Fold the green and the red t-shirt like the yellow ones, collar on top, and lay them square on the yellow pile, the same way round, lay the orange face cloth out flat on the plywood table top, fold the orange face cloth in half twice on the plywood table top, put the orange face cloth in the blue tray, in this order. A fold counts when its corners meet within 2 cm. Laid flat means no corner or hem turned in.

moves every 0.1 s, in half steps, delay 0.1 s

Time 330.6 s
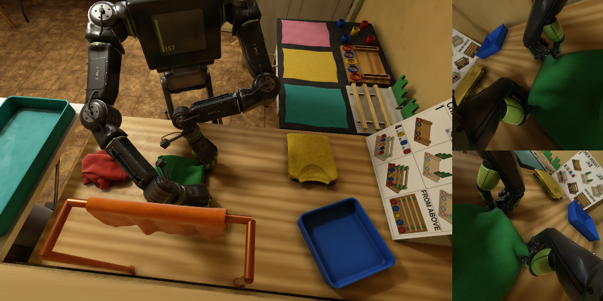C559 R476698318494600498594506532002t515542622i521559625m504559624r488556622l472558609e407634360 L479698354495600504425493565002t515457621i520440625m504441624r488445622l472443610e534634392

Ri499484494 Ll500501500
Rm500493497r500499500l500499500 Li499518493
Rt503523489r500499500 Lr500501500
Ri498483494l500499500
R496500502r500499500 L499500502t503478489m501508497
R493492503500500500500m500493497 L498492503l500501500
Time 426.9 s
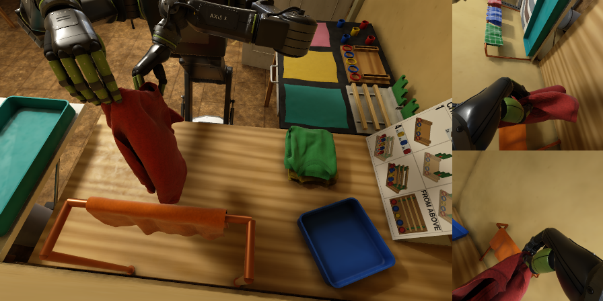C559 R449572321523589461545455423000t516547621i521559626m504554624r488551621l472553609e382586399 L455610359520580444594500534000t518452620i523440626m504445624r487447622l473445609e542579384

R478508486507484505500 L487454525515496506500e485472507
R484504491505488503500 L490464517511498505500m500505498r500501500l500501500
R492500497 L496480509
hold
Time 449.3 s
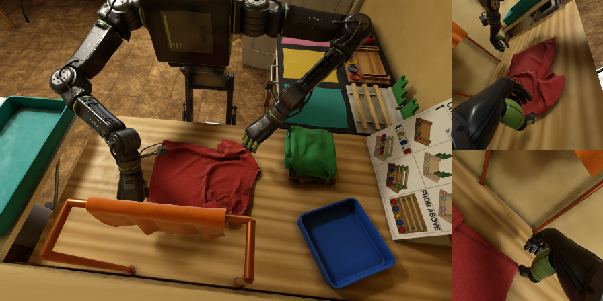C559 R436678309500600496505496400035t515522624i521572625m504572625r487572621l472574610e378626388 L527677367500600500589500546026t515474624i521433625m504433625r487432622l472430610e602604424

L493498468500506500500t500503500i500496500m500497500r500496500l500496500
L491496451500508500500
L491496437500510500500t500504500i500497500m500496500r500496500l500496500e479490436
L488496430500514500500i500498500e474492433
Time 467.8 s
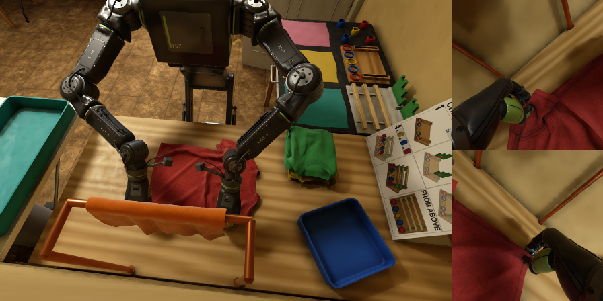C559 R434694310500600490499490400000t515543623i519559626m503556625r488551622l472553610e378635392 L499691302499600490517510598000t516456622i521440626m505442625r487447621l472445609e558608371

R498478516486498500500 L506464529485502504500
R499482519486498500500 L507470532486502502500e532492518
R499486522487496501500 L506474536486504502500i499519493e533494519
R500486524487496501500e480506515 L505476538486504502500e534504522
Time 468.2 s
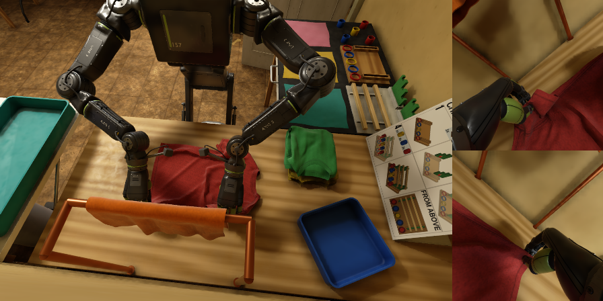C559 R434690313500598479501479402000t515543622i519559626m503556625r488551622l472553610e374636395 L500684308496598479519521596000t516456622i521440626m505442625r487447621l472445609e567606376

R499492529487498501500e480506518 L506486543489502502500
R500486527486498500500 L505482541488502503500m500508497r500501500l500501500
R500500527488496499500 L506500546489504502500t502477489
R501500526487496498500r500499500 L503502547488504503500
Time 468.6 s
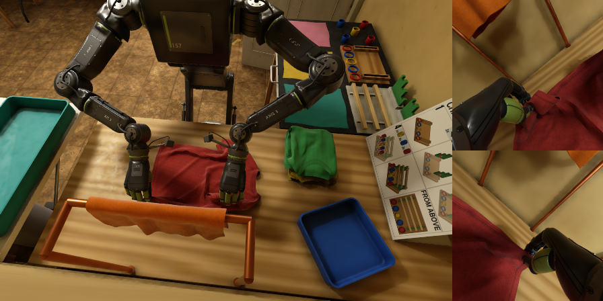C559 R434689319500595470504470405000t515544622i519559626m503556625r488551622l472553610e369638399 L502682317494595470521530593000t516456622i521440626m504443625r487448621l472446609e574610381

R500502527488498499500m501491496 L503506547488502503500i499519492
R500504527488498499500 L505508548489502502500i499520492m500509496
R501506526488498499500 L505510545492502501500r500501500e517514517
R501510526491498499500 L505514541492502501500
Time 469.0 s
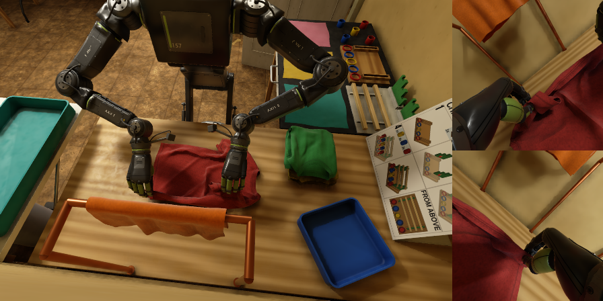C559 R435690324501592461505461408000t515544622i519559626m503556625r488550622l472553610e367642404 L503684327491592463521538590000t516456622i521440626m504443625r487448621l472446609e579614386

R500508520494498498500 L504514532493502503500l500501500
R500506514496498499500 L504510522496502502500
L502504511
hold
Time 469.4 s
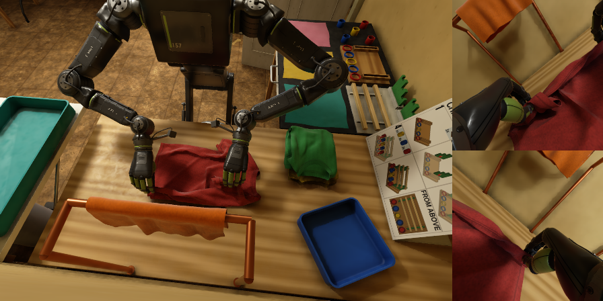C559 R435691327502591458506458409000t515544622i519559626m503556625r488550622l472553610e366644407 L504686331489591460522542588000t516456622i521440626m503443625r487449621l472447609e581617389

hold
hold
hold
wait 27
R501498506 L499500509497500500500
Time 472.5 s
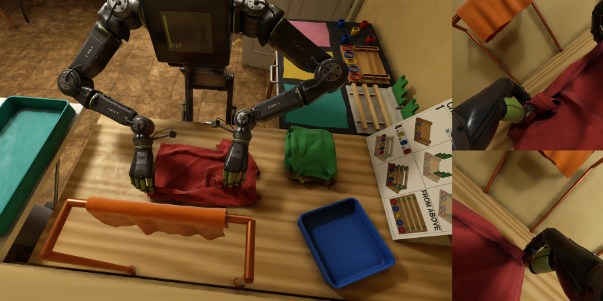C559 R435691327502591459506458409000t515544622i519559626m503556625r488550622l472553610e366643407 L504686331489591460522542588000t516456622i521440626m503443625r487449621l472447609e581617389

R501500508497500500500 L500504514
R502500511496500499500 L502508521496500499500
R503502517494500498500 L503512524494500501500
R503504517494500498500 L504516525494500501500
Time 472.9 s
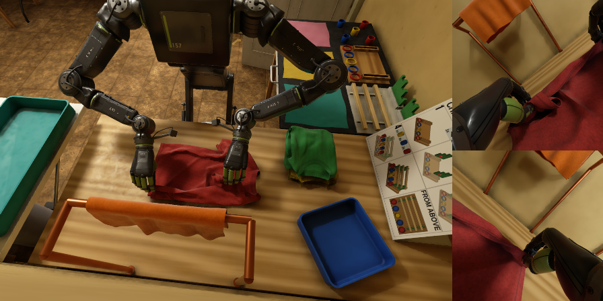C559 R435692329503590456506456410000t515544622i519559626m503556625r488550622l472553610e366645409 L504688335489590457522544587000t516456622i521440626m503443625r487449621l472447609e582620390

R500506514496500499500 L503516524
R500510514497500500500 L501516523497500500500
R500512514497500500500 L499518522e497510500
R500508510 L500516517
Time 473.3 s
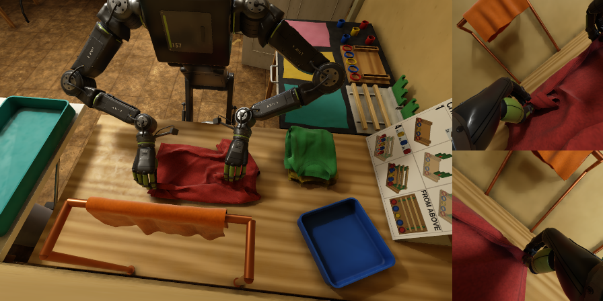C559 R435694332503589454506454412000t515544622i519559626m503556625r488550622l472553610e365647411 L505692339489589455522546586000t516455622i521440626m503443625r487449621l472447609e582623392

R500506507 L500512510
L501506506
hold
R499498502
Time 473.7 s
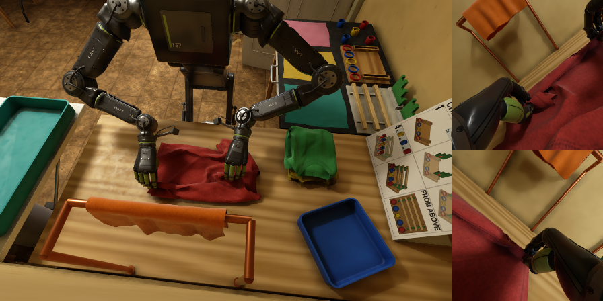C559 R435695332503588453506453412000t515544622i519559626m503556625r488550622l472553610e366648411 L505694341489589455522546586000t516455622i521440626m503443625r487449621l472447609e581624392

hold
Ri501480492
Rt502516492i501485494m501494497r500503500l500502500 L500496500497500500500t501485493i500516494m501506497r500498500l500498500
R500498503t500501499i501495498m501501499r500508500l500507500 L501494498t500501499i500506497m501500499r500492500l499493501
Rt499486502i501505499m501508500r500515500l500511500 L503494500t499515502i500496499m501493500r501490500l500488500
R502498504t499484502i501507499m500509500l500512500e498496496 L501494498t498516502i499494499m500492500
Rt499483502i501509500m500509501l500509500e498496496 Lt499516502i500492500m500492500r500492500l500493500
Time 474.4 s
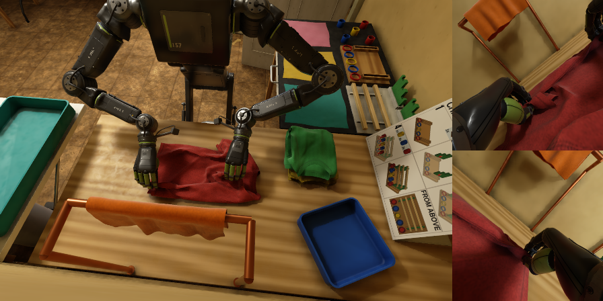C559 R436695333503588453506453412007t515538623i521560625m504560625r487561621l472561610e366647411 L505693340488588454522547585008t516463623i521440625m504439625r488441621l472438609e582624392

Rt500493500i500504500m500503500r500503500 Lt500507501i500496500m500497500l501495500
Rt500499500 Lt500501500
Ri500499500m500499500 Li500501500
L500498503
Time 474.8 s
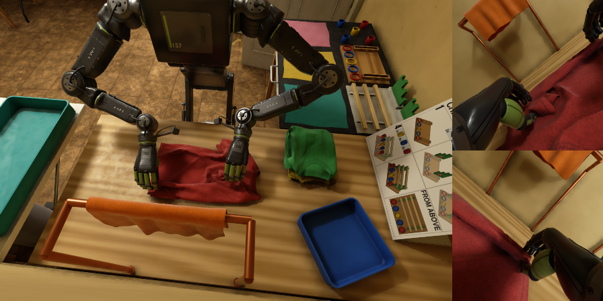C559 R436695333503588453506453412023t515528624i521566625m504566625r487566622l472568610e365647411 L505693340488588454522547585023t515472624i521434625m504434625r487435621l473432609e582624392

hold
R500498507 L500498507
R498498516 L500498514501502498500
R500496527503500500500 L501494526506502499500
R502490536507500500500 L502488536508500499500
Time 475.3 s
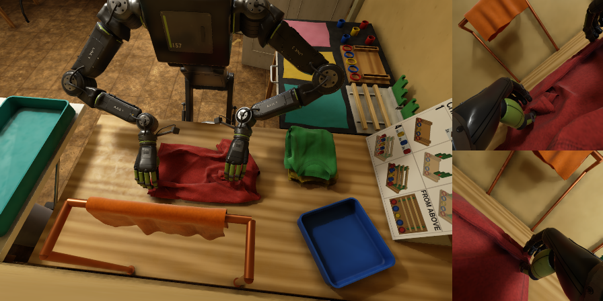C559 R436695335503589454506454412022t515528624i521566625m504565625r487566622l472568610e365647412 L505693342489589455523546586022t515472624i521435625m504434625r487435621l473432609e583624393

R501478533512500501500 L503478534512500497500
R500466524513500502500 L501468526512500497500e509472501
R500458514513500502500 L500460514512500497500e508466499
R500456510513500499500 L500456507512500497500e508464499
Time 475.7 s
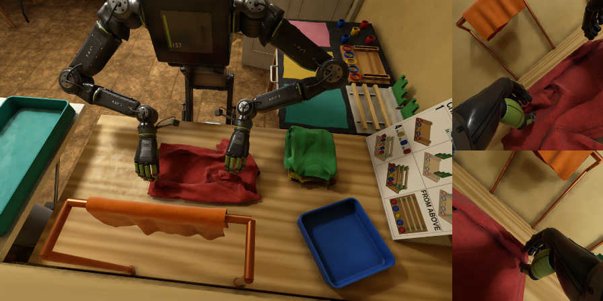C559 R436690341502592461506461408022t515528624i521565625m504565625r487566622l472568610e362644411 L506688348490592463523539589022t515472624i521435625m504434625r487435621l473432609e585618394

R501460506512500501500e491470481 L499460504511500498500
R499466504509500501500 L499468504508500499500
R499476502 L500478503504500498500
L499490502
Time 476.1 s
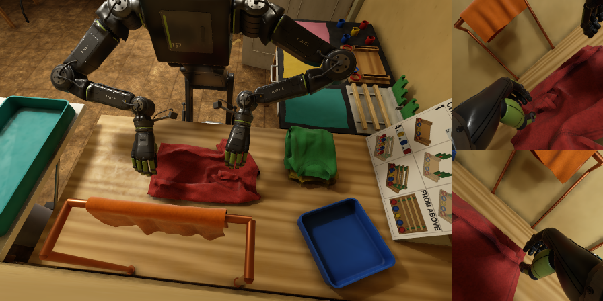C559 R436682342502595468506468405022t515528624i521565625m504565625r487566622l472568610e361639409 L506681349492595469524532592022t515472624i521435625m504434625r487434621l473432609e587613394

hold
hold
hold
B496500500
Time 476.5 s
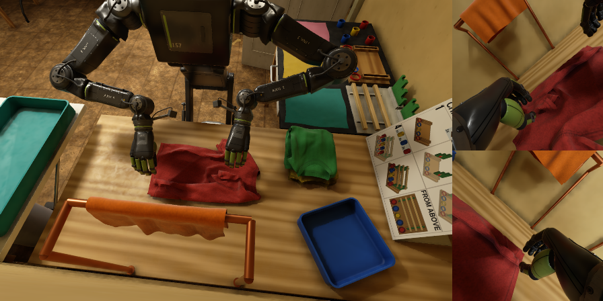C559 R436682342502595468506468405022t515528624i521565625m504565625r487566622l472568610e361639408 L506680349492595470524531592022t515472624i521435625m504434625r487434621l473432609e587613394

B485500500
L501496506500500500500 B474500500
B472500500
L500494510 B481500500
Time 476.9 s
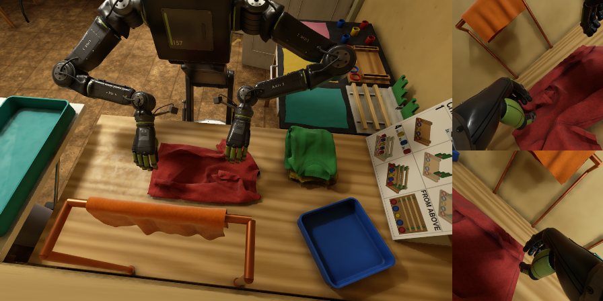C559 R437682351502595468506468405022t515528624i521565625m504565625r487566622l472568610e362639418 L507680358492595470524531592022t515472624i521435625m504434625r487434621l473432609e588613404

hold
R499506484503500500500
hold
hold
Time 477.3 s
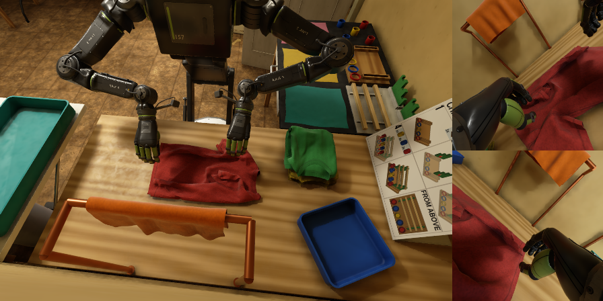C559 R437682352502595469506469405022t515528624i521565625m504565625r487566622l472568610e363639419 L507681359492595470524531592022t515472624i521435625m504434625r487434621l473432609e587613405

hold
R499494512
hold
hold
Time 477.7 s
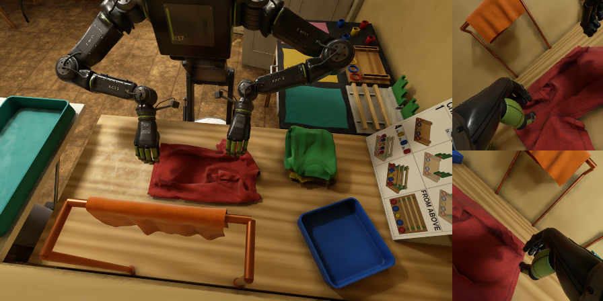C559 R437682353502595469506469405022t515528624i521565625m504565625r487566622l472568610e362639419 L507680360492595470524531592022t515472624i521435625m504434625r487434621l473432609e588613405

hold
R499498502t500498500i500502500m500502500r500502500l500502500 L499498502t500502500i500498500m500498500r500498500l500498500
R501498513504500501500 L499496509506500499500
R502498521512502501500t500494500i500505500m500506500r500506500l500506500 L499496519512502497500t500506500i500494500m500495500r500494500l500495500
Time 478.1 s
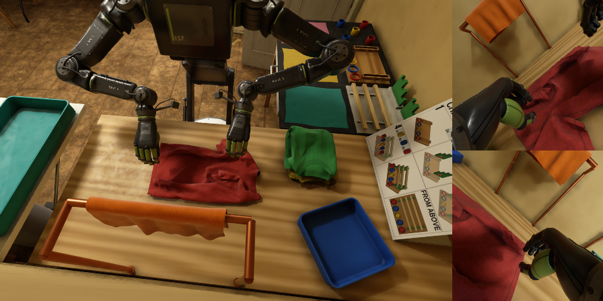C559 R437682353502595470506470405025t515527624i521567625m504567625r487567622l472569610e362639419 L507680360493596472524529593025t515473624i521434625m504433625r487433621l473431609e588613405

R504496532516502502500 L498494530518504496500
R504496542522504501500t500496500i500504500m500504500r500504500l501505500 L496496539522504494500t500504500i500495500m500496500r500495500l500496500
R506498551524504500500t500498500m500502500r500502500 L496498544525504493500
R509502556523504502500 L495504548523504495500
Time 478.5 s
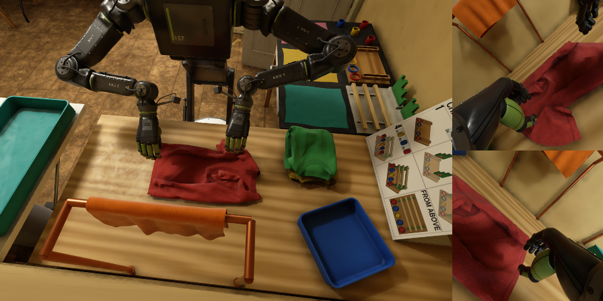C559 R438682362501599485504485401035t515522624i521571625m504572625r487572622l473575610e363638418 L507680368496599487528513595035t515478624i521428625m504429625r487427621l473426609e588609404

R506512556520504502500e507504493 L496514551519502494500m500499500l500499500e491496491
R506522553519504501500e506506499 L498526548513502495500e489504487
R505522541514504500500 L498526538510502497500
R505518528507504500500 L499522526507502497500
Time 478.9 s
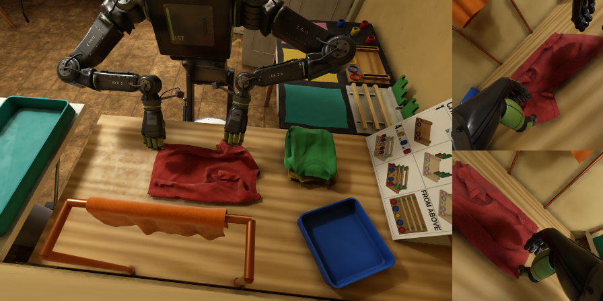C559 R440686374500600498500498400035t515522624i521572625m504572625r487573622l473575610e364640417 L506685378499600498529502596036t515478624i521428625m504428625r487427621l473425609e586610403

R502512514504502501500 L500514514
R501502506
L499498502
hold
R499498502
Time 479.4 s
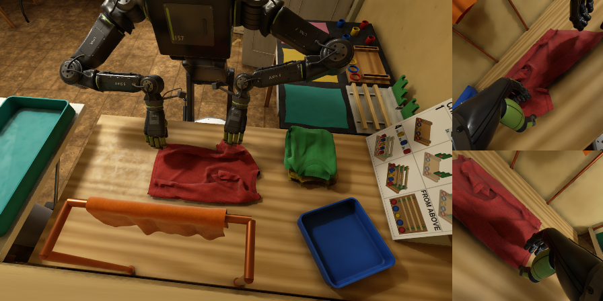C559 R440688375499600500500500400035t515522624i521572625m504572625r487573622l473575610e365641417 L506687380500600500530500595036t515478624i521428625m504428625r487427621l473425609e586611402

hold
R499502502 L500502503
R499510504 L500510503
R500518507498502499500 L499520504
R500528507 L497530505
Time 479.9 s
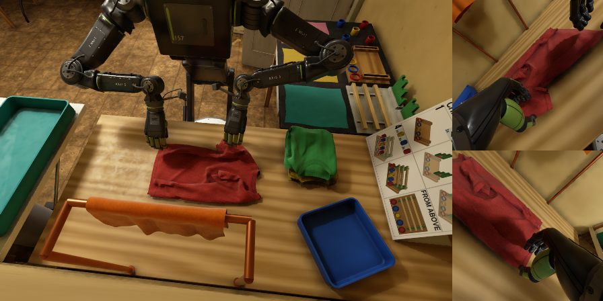C559 R440690376500600500499500400035t515522624i521572625m504572625r487573622l473575610e365642418 L506689380500600500530500595036t515478624i521428625m504428625r487427621l473425609e585613402

R499530504498502499500 L494530505502498501500
R499522504 L495524504
R499512504 L496514502
hold
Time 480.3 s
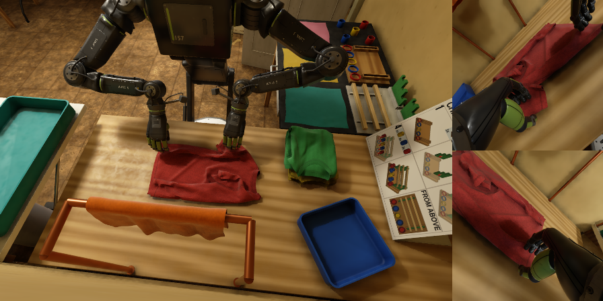C559 R440695376500600499498499400035t515522624i521572625m504572625r487573622l473575610e365645420 L505695381500600501529500596036t515478624i521428625m504428625r487427621l473425609e584617401

hold
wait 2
R499502502 L500500500
R499504502 L500504500
R499506502 L500506503
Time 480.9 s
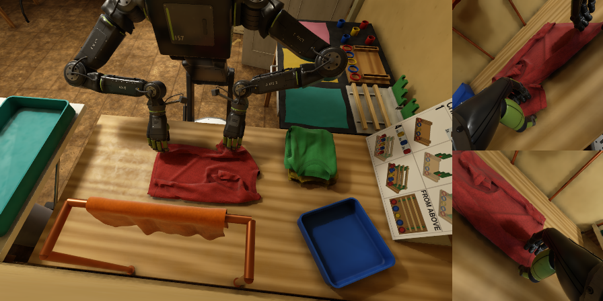C559 R440696377500600499498499400035t515522624i521572625m504572625r487573622l473575610e365645421 L505696380500600500529500596036t515478624i521428625m504428625r487427621l473425609e584617401

R500506503 L499504504
R500504503 L499504502
R499504502 L499504502
R500504500 L499504502
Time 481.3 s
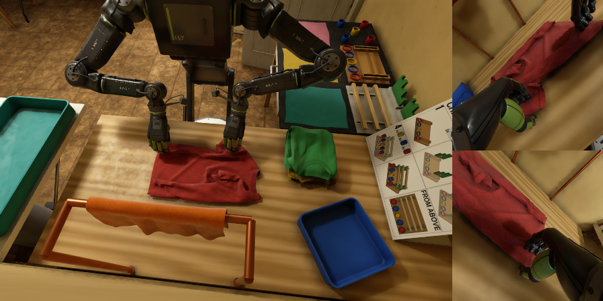C559 R440698377500600500498500400035t515522624i521572625m504572625r487573622l473575610e366646421 L505697381500600500529500596036t515478624i521428625m504428625r487427621l473425609e583618401

R500504500t500501500r500495500l500495500 L499504502r500504500l500504500
R499504502t500506500i500498500m500498500r500494500l500494500 Lt501494499i500501500m500501500r500505500l500505500
R499506502t500501500i500501500m499500500r500497500l500497500 Lt500498500i500503500m500503500r500502500l500502500
Rt500506499i500498500m500498500r500497500l500497500 Lt501493499m500502500r500502500l500502500
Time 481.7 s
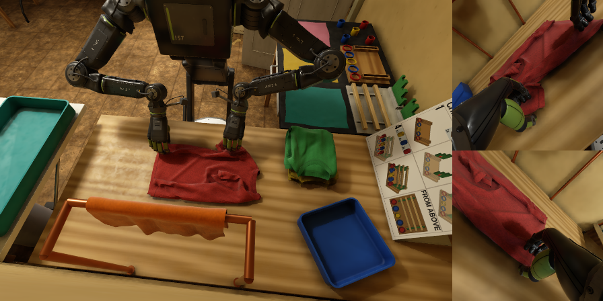C559 R440698376500600499498499400031t515525624i521571625m504571625r487568622l473570610e366646421 L505698381500600500529500596031t515475624i521428625m504429625r487431621l472429609e583618401

R499506504t500499500r500502500l500502500 L499500502t501487497i500506499m500504499r500502500l500502500
Rr500502500 L499502502t500498500i500501500m500501500r500503500l500503500
L500504503t500497500i500502500m500502500r500503500l500503500
Ri500500501 L500504503i500501500r500503500l500503500
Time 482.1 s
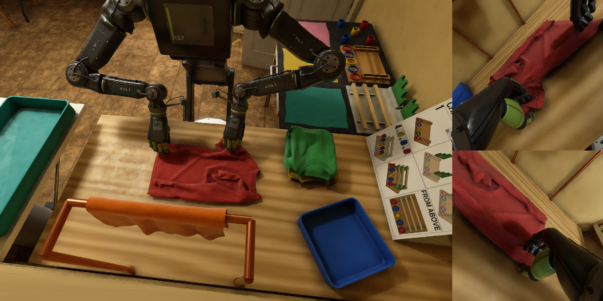C559 R440698376500600498498498400030t515525624i521570625m504570625r487570622l473572610e366646421 L505698381500600500529500596022t515469623i521432624m504432625r487433621l472432609e583619401

Rm500500501 L500504503t500501500
Rt500499500 Lr500502500l500502500
L500504503t500503501i500499501r500502500
L500506503
Ri500498500r500495500l500495500 Lt500500501i500500501m500501501
R499506504t501505499i500496499m500498499r500494500l500494500 L502504504t500494499i500502500m500502500l500501500
Rt501500500i500498500m500499500r500497500l500497500 Lr500501500
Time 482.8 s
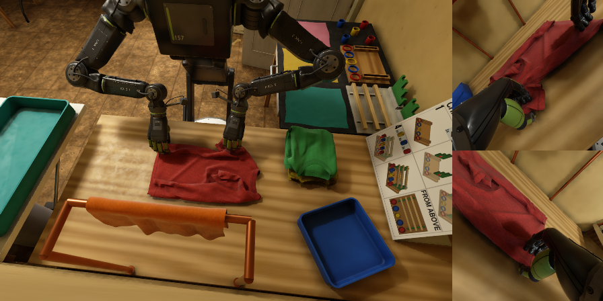C559 R440698376500600498498498400031t515524624i521569626m504570625r487568622l473570610e366646421 L505698380499600499529501596022t515471624i521434625m504433625r487437621l472434609e583619401

Rt501505499i500496499m500498499r500497500l500497500 Lt500497499m500502500r500502500l500502500
Rt501510498i500494499m500498500 Lt500501500
Rt501514497i500492498m500497499 Lt500503501i500500501
Rt501515496i499491498m500496499r500499500l500499500 L501506506t500501500i500501500
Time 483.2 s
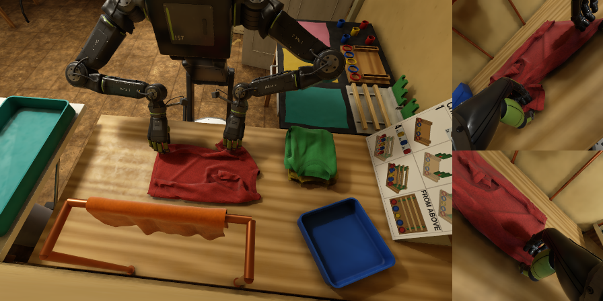C559 R440698376500600498498498400020t516532623i521565625m504567624r487564622l473566610e366646421 L505698380499600500529501596017t515467623i521435625m504435624r487438621l472436609e583619401

Rt501516495i499490497m500494499r500498500l500498500 Lt500495499i500503500m500502500r500501500l500501500
R499504504t500510497r500497500l500497500 Lt500494499i500503499
Rt500503499i500496499r500496500l500496500 L501504506
R499504504t499499501i500497500m500499501 Lt500499500r500501500l500501500
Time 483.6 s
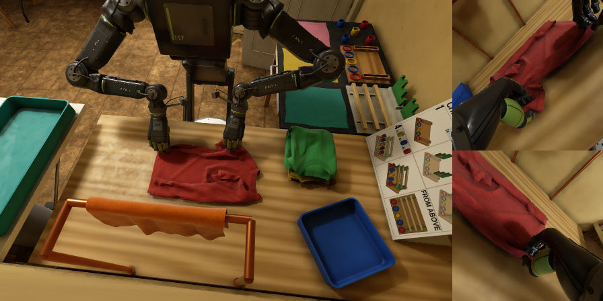C559 R440699376500600499498499400001t517544620i520558623m504562623r487561622l473563610e366646421 L505698380499600499529501596012t515464623i521437624m504437624r487439621l472437609e583619401

R499506504t499496502i500499501r500497500l500497500 L501504506t500502501i500500501r500502500l500502500
Rt499494502i500500501m500500501 Lt500503501
Rt499494502r500498500l500498500 L502506504t500503501i500499501m500500501
Rr500498500 Lt500499500i500501500m500501501r500501500
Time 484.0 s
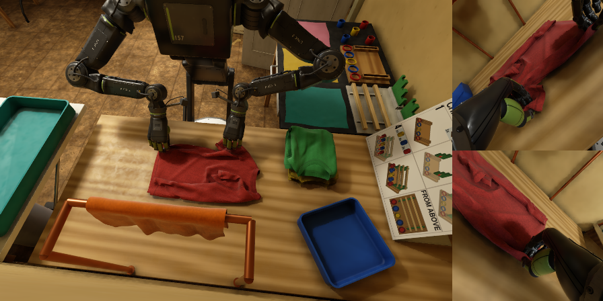C559 R440699376500600498498498400006t516538622i520558624m504561624r487558622l472560610e366646421 L505698380499600500529501596013t515465623i521438625m504437624r487441622l472439609e583619401

R499506504t500497501 Lt500495498i500502499m500502500r500501500l500501500
Rt500500501m500500501 L501506506t501492498i500504499m500503500
Rt501507498i500497499m500498500 L501504506t501486495i500507498m500504499r500501500
Rt501514495i500493498m500497499 L501504506t502485494i500509498m500504499
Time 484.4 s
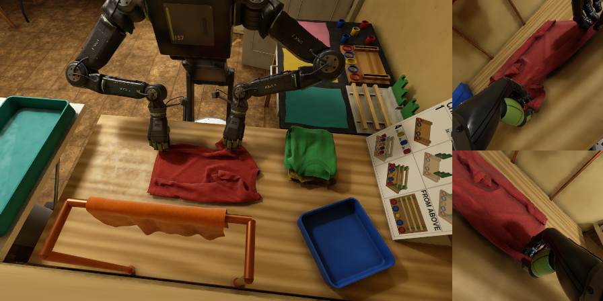C559 R440699376500600499498499400006t516538623i520557624m504560624r487556622l472559610e366646421 L505698380499600500529500596002t516458621i521442624m504441624r487442622l472440609e583619401

R500504507m500496499r500499500l500499500 Lt501488495m500504499r500501500l500501500
R500504507t501513495i500493498 Lt502487494i499509497m500504499r500502500
Rt502518492i500489497m500495499l500498500 L501506506t502484493i499511496m500505499l500502500
R499506504t502520491i500488496m500495499r500499500 Lt502483492i499512496r500502500
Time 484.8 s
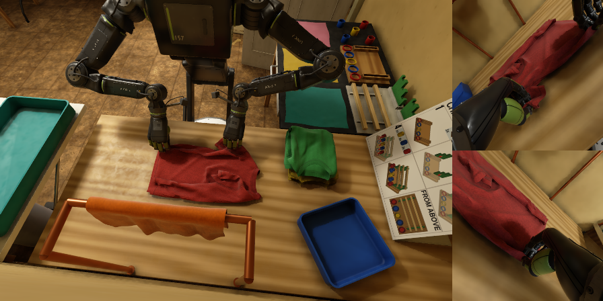C559 R440699376500600499498499400001t516541622i521556624m504558624r487555622l472558610e366646421 L505699380499600500529501596000t516455620i520442624m504444623r487444622l472441609e583619401

Rt502521490i499487495m500494498l500498500 L502504504t503482491m500505498l501502500
Rt502523489i499487495m501493498r500498500 Lt503481491i500514495r500502500
Ri499486495l500498500 Lm500505498l500502500
R499506504r500498500
Rt502524488m500493497 Lt503481490m501505498r500501500
Rt502525488i498485494r500498500l500498499 Li498515494r500501500l500501500
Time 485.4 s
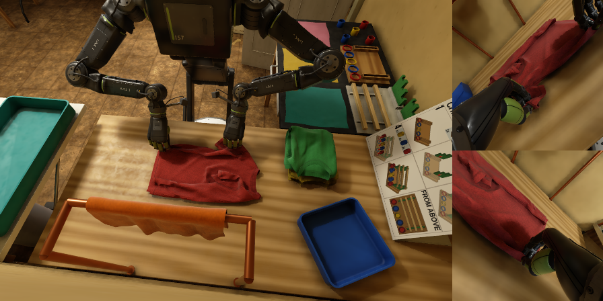C559 R440698376500600498498498400000t517541622i522555625m504556624r487553622l472555610e366646421 L505698380499600500529500596000t516454621i522442624m504445624r487446622l472444609e583619401

Rm500493497 Lm501505498
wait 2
Rm500493498
hold
Rt503526488
R498502503504502501500i500484494r500499500 L500498503
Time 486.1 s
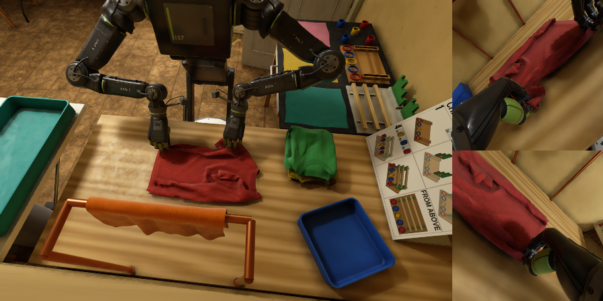C559 R441698376501600498498498400000t516541623i519555625m504555625r487551622l472553609e366646421 L505698380499600500529500596000t515454621i520442624m504445624r487447622l472445609e583619401

R496496502507502500500l500499500 L502488501504500498500
R496488499509500501500t503526487i500483493m501493497 L502472494508500496500t503480490m500505498
R497478498509500501500t503527487i501482493m501493497r500499500 L499458487508500496500
R499474494510500500500l500499500 L496456485510498497500
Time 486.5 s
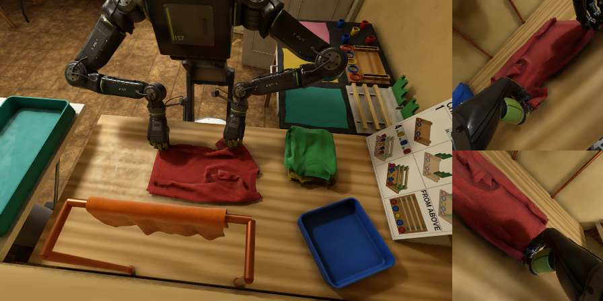C559 R440696376500600504498504400000t516541623i520556625m505554624r487550622l472552609e366645420 L505693379501600504529495596000t515454621i520442625m504445624r487447622l472445609e583615401

R499474492512500501500m500493497 L496458482510498497500m500506498r500501500
R498476489512500501500i495484493m500492497r500499500l500499500 L497460476510498497500i500516494
R499480487510500500500t504525488 L498464469510498497500l500501500e490462486
R499482484510500500500r500499500l501499500 L498468464510498497500
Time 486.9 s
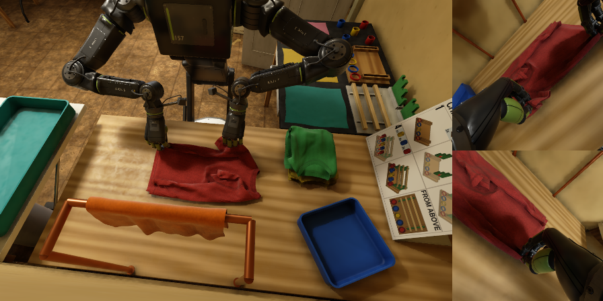C559 R440691374500599513498513401000t514544622i524553625m504555625r487549622l472551609e367642416 L505685374503599512527488595000t515454621i521442625m504446624r487447622l472445609e582607398

R499484484510500500500r500499500 L498472462510498497500i499516494
R499486484507500500500i496484493 L499476460507498497500t503479490
R496488485507500500500 L497480459507498497500
R496492485507500500500m501490495 L496484458508498499500m501506497r500501500
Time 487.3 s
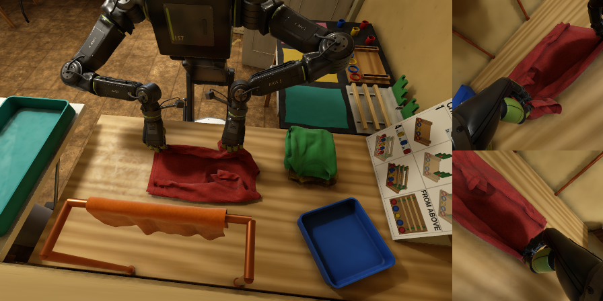C559 R439689370500598519498519402000t511545622i518554626m504556626r487548622l473550609e368640413 L505680365505598518525481595000t515454621i521442625m504445624r487447622l472446609e580602396

R497496483508500499500t508524487i502482492l500499500 L494490457508498499500t503479489i499517493m501507497l500501500
R496498482508500499500r500499500 L495498455507498497500
R496498482507500500500 L498502454507496497500r500501500e475492480
R497500483507500500500t509525488 L497506456506496499500e477492481
